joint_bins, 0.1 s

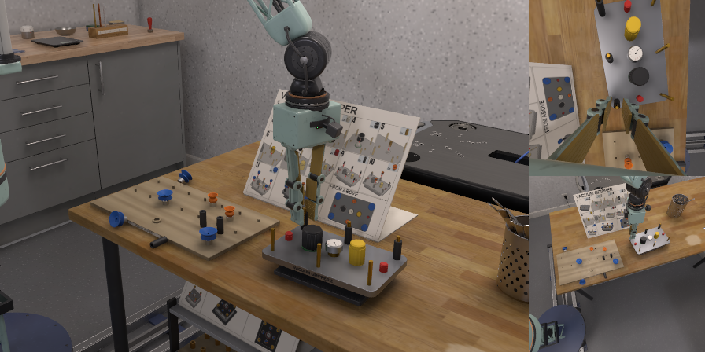R joints -28 62 84 0 34 40, 821 425 95, 0 0 -100, -21 -98 0, 27. Torso joints 252. Base. Camera 1532 -524 650, -61 70 -37, 75 66 0

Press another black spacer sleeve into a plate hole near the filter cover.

128 128 128 128 128 128 38 128 128 128 128
